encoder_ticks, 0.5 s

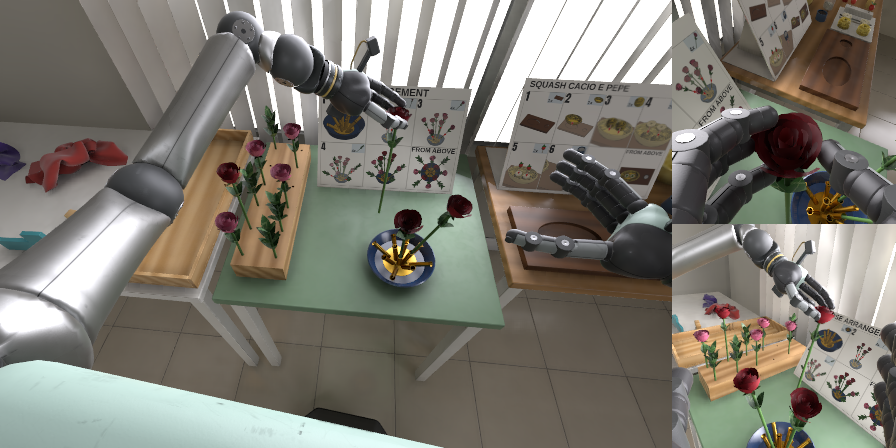R joints -10 37 34 132 -64 20 141, 461 -218 407, 54 84 -7, 84 -52 14, 126, tips 0 -75 145, 23 74 147, 0 74 147, -23 74 147. L joints 60 20 -30 74 -75 -10 145, 702 1 355, 30 -79 -54, -91 -41 8, 42, tips 0 32 145, 23 -13 147, 0 -28 146, -23 -11 146. Torso joints 781. Base. Camera 127 12 739, 59 11 -80, 18 -98 0
1940,2474,2432,3550,1322,2271,3658,126,0,-75,145,23,74,147,0,74,147,-23,74,147,2734,2276,1702,2886,1192,1940,3694,42,0,32,145,23,-13,147,0,-28,146,-23,-11,146,781,0,0,2048

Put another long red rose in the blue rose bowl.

1939,2474,2432,3550,1322,2271,3657,126,0,-75,145,23,74,147,0,74,147,-23,74,147,2773,2256,1560,2875,1235,2093,3676,27,0,23,143,23,-8,145,0,-24,146,-23,-8,145,781,0,0,2048
